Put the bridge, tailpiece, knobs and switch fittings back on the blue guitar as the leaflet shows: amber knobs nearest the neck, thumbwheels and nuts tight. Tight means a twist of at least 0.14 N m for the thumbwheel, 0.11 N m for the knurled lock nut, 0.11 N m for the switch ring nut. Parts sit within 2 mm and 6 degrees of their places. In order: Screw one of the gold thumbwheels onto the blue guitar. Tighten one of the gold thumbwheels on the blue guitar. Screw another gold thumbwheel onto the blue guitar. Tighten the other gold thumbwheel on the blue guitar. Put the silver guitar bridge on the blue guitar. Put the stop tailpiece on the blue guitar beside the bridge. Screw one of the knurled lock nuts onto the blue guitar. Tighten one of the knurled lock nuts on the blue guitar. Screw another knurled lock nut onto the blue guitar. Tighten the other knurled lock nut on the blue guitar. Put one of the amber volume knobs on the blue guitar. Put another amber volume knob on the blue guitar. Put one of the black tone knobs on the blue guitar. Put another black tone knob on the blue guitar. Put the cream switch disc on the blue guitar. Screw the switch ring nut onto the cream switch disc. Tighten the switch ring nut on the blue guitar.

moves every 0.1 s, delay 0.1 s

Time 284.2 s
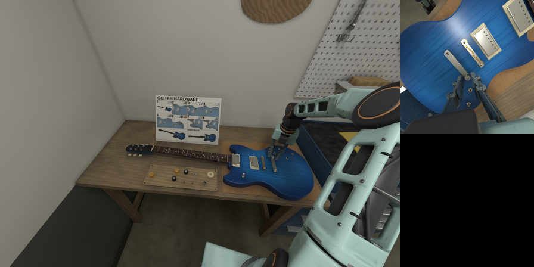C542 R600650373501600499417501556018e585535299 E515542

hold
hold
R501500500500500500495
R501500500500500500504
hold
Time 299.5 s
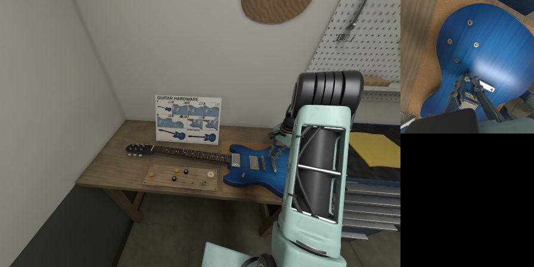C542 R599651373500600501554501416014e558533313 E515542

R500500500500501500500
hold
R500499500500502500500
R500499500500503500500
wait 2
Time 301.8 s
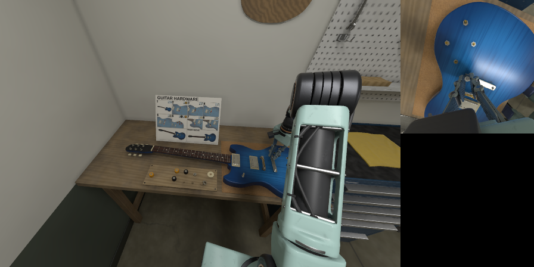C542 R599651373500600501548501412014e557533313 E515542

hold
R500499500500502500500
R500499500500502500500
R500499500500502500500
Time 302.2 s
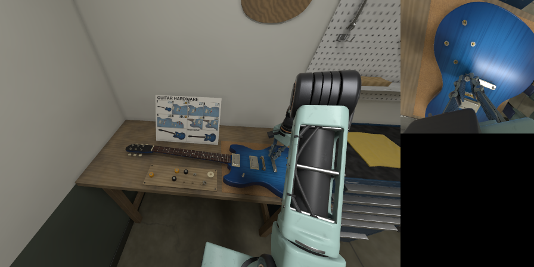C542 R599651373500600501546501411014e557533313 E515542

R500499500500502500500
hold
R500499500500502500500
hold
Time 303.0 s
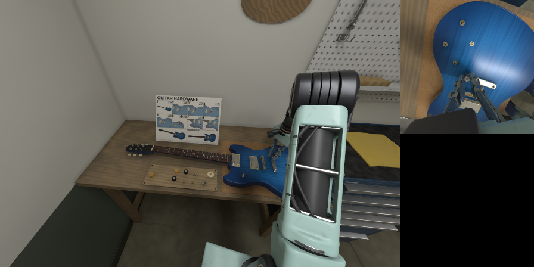C542 R599651373500600501542501409014e557533313 E515542

R500499500500503500500
R500499500500503500500
R500499500500503500500
hold
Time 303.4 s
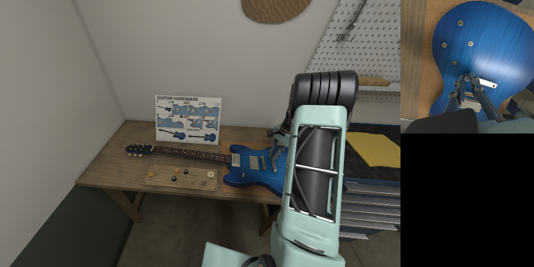C542 R599651373500600501539501408014e557533313 E515542

hold
hold
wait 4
R500499500500501500514
R500499500500501500509
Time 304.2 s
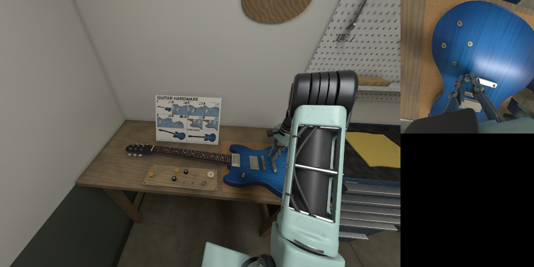C542 R600651373500600501538501408017e557533313 E515542

hold
hold
hold
R500497500
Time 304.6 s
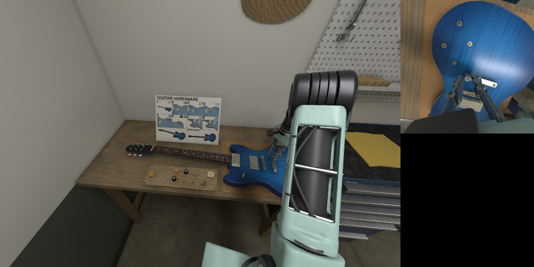C542 R600651373500600501538501407023e557533313 E515542

R500494500
R500490500
R500488499
R499491499
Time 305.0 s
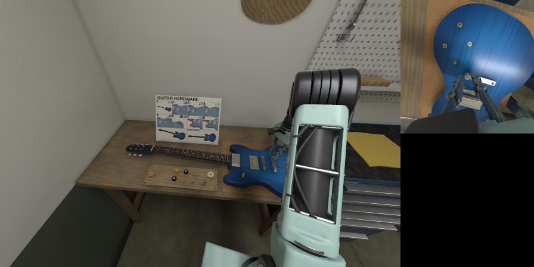C542 R600647373500600501538501407023e556531312 E515542

hold
R500500500
hold
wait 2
R500501500
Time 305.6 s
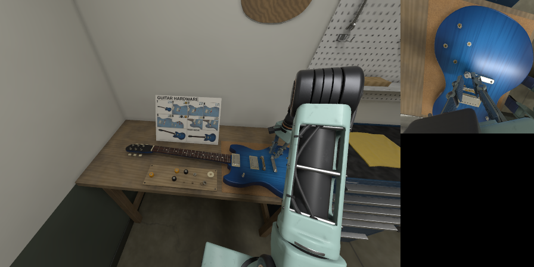C542 R599646373500600501538501407023e556531312 E515542

hold
R500501500
hold
hold
hold
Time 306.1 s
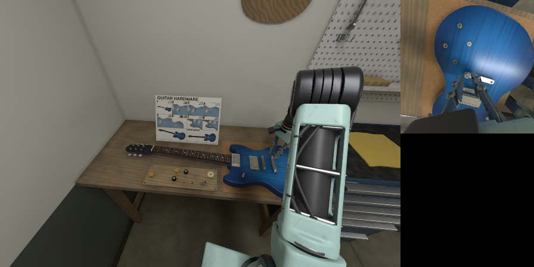C542 R599646373500600501538501407023e556531312 E515542

R499492500500499500500
R496484500500498500500
R489484498501496500500
R482490497500493500500
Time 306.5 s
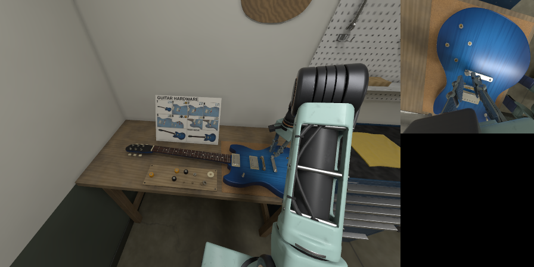C542 R597641373500600501541501409023e554528309 E515542

R479495497500491500500
R478498497500490500500
R477499496500490500500
R475499495499490500500
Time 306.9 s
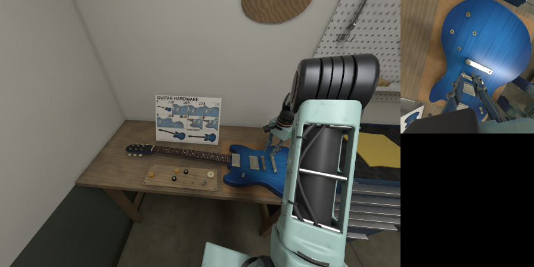C542 R588640371500600502553501416023e550524306 E515542

R474499495499489500500
R473499496500488500500
R470500496500488500500
R468501494500488500500
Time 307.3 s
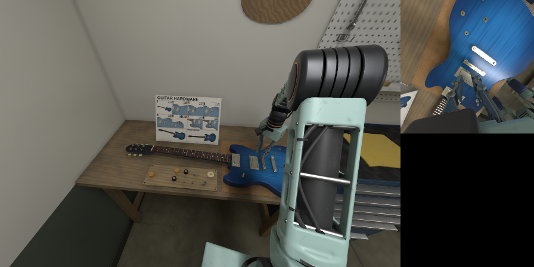C542 R575640369500600501568501426023e546521302 E515542

R468501494500487500500
R468500495500486500500
R468500495499486500500
R465500495499486501500
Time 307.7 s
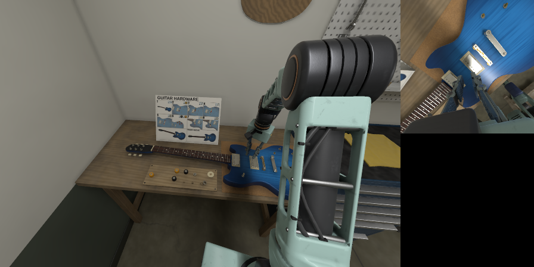C542 R561640367500600501581500442023e541518299 E515542

R465501494500486500500
R464500493500485500500
R465499492500485500500
R464499493500484501500
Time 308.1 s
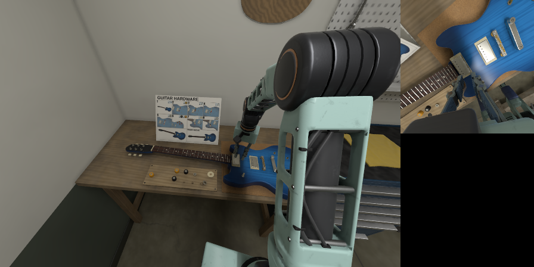C542 R546640364500600501592500461023e537516295 E515542

R463499493500484501500
R463499493499485500503
R463500493499485500500
R462500493500485500500
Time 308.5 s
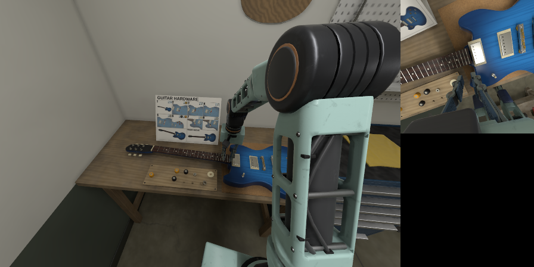C542 R530640361500600501599500484026e533514293 E515542

R464501493500485500500
R465501494500485500500
R466502495500486501500
R467501496500487501500
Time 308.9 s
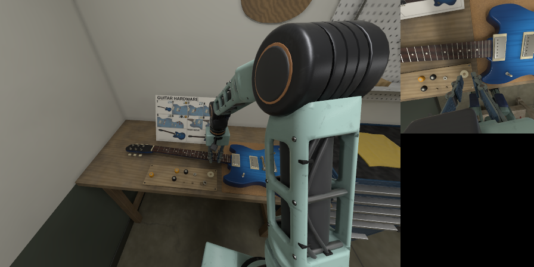C542 R514640358500600501600500506026e528514292 E515542

R468502496500487500500
R470504497500487500500
R471506497500488500500
R474508496500489500500
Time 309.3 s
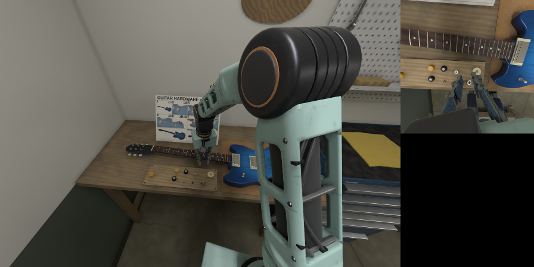C542 R501642357500600501597500525026e524516293 E515542

R477512495500489501500
R482515495500489501500
R489519497500491500500
R494522499500492500500
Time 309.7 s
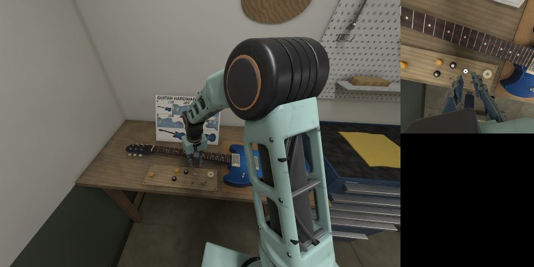C542 R493648355500600501592500540026e521519297 E515542

R498524500
R501523500e493509510
R502521500
R501517499
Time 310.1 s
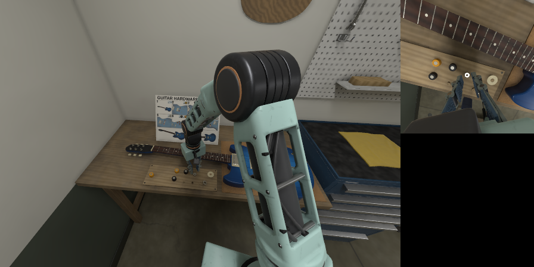C542 R493658355500600500590500544026e518523302 E515542

R501510499
hold
R500500500
hold
hold
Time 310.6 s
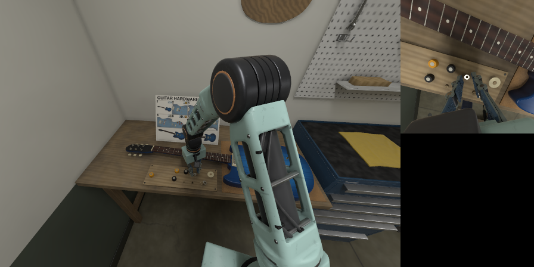C542 R493661355499600501590500544026e518524303 E515542

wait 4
R500501500
R500503500
R499504500
R499505500
R500505500
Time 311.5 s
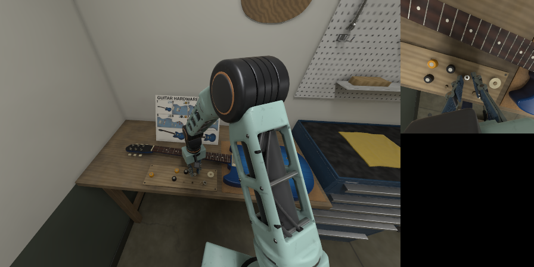C542 R493662355499600500590500544026e517525304 E515542

R500504499
R500503499
hold
R500501500
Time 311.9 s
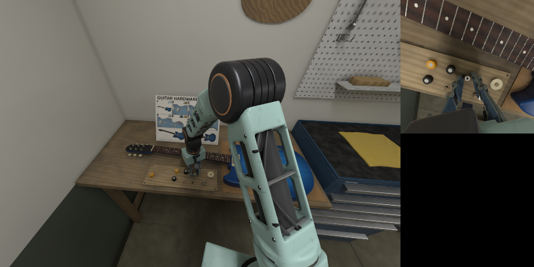C542 R493664355500600501590500544026e517526304 E515542

R500501500500500500484
hold
hold
hold
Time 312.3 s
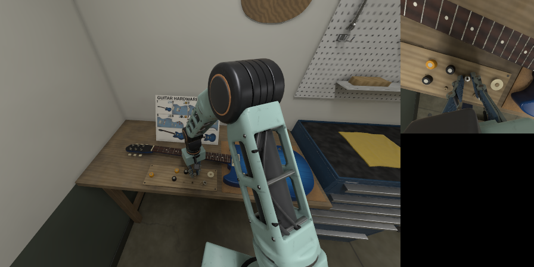C542 R493664355500600501590500544015e517526304 E515542

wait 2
R500499500500500500495
hold
R500500500
hold
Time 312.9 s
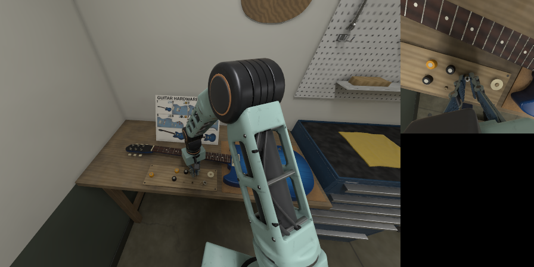C542 R493664355500600501590500544014e517526304 E515542

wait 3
R500498500
R500495500
R501491500
R501488500
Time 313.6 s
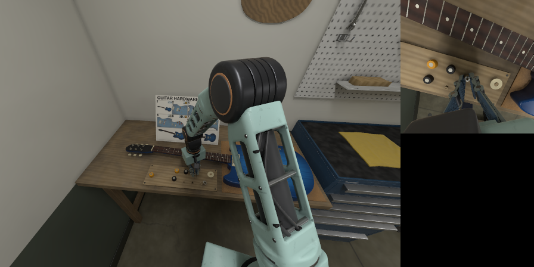C542 R493662355500600501590500544014e517525303 E515542

R499482500
R498477500
R498474500
R500473499
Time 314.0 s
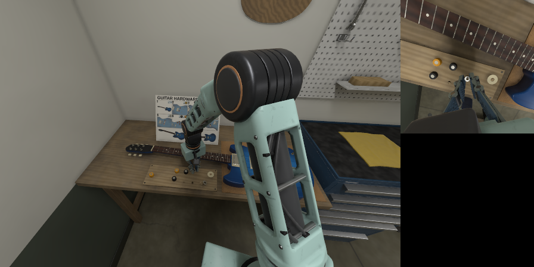C542 R492652355499600501590500544014e519520298 E515542

R505473499
R511475500499499500500
R520480500
R528486500500499500500
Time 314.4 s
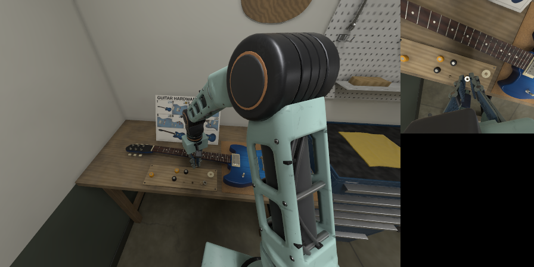C542 R497642355499600500590500545014e524516293 E515542

R534491499
R538494500500499500500
R540496501
R541496502
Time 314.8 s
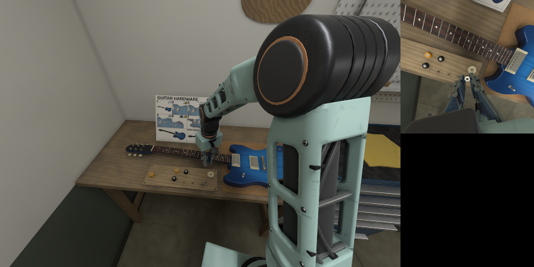C542 R513639354499600501589501546014e531513289 E515542

R543498501500499499500
R546500501
R547500501500499500500
R547499500
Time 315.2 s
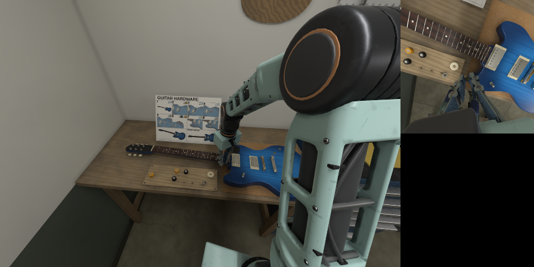C542 R530638355499600501588500547014e536512288 E515542

R545498499500499499500
R544498498500498499500
R545500497
R545502497
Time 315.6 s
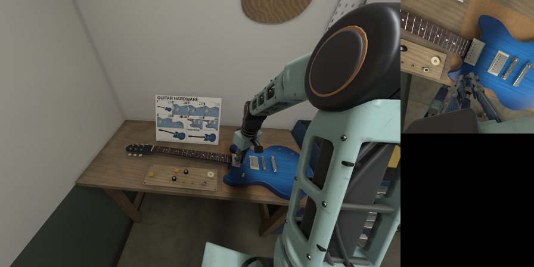C542 R553638354499600501587501549014e545511287 E515542

R543502498499499500500
R544501499
R541501500500499499500
R537502500
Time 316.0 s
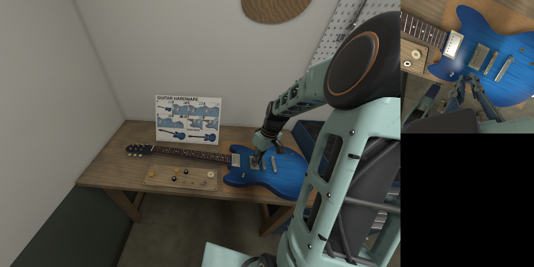C542 R571638353499600500587501550014e551513288 E515542

R535502500
R535501500500499500500
R532502500500499500500
R529503501
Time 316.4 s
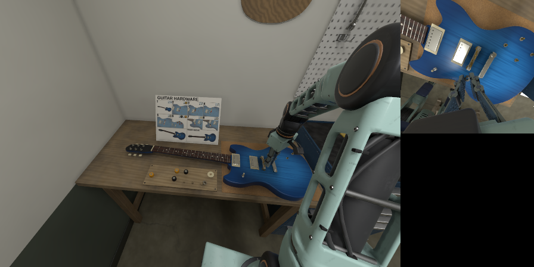C542 R586639353499600500586501551014e558515290 E515542

R526505501
R523508500500499499500
R514515499
R506520499
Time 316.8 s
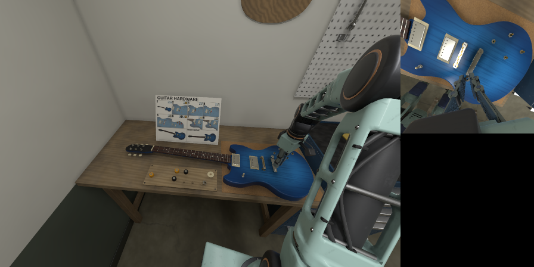C542 R596643353499600500586501552014e562518293 E515542

R501514500
R500505500
hold
hold
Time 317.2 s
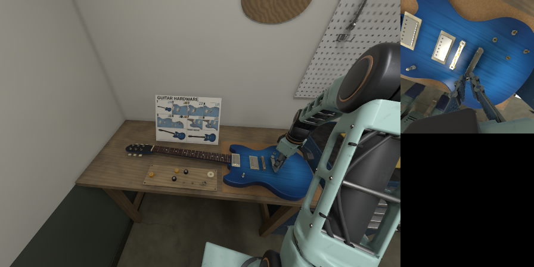C542 R596647353500600500586500552014e564520295 E515542

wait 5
R500501500
R499502500500500501500
R499503500
R500502500
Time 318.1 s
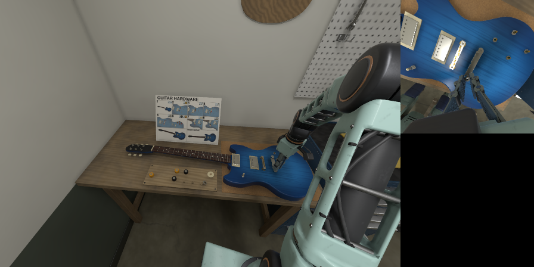C542 R596647353499600500586501552014e564520295 E515542

hold
R500501500
hold
hold
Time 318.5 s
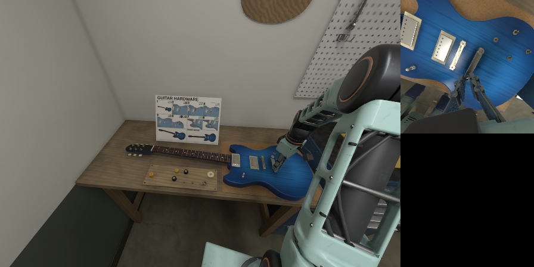C542 R596648353499600500586501552014e564520295 E515542

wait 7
R500500499
hold
R500500499
R500501500
hold
